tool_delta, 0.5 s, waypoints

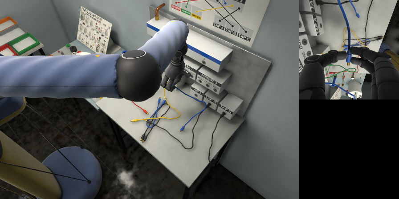R 70 878 746, -7 100 6, -70 -1 -72, 6, tips 0 -16 159, 15 10 161, -15 15 160. Base. Camera 1961, -5 80 60, 100 6 0

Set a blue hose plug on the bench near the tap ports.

R484484519503500523494t500508496i500493496m500494497 B500500500
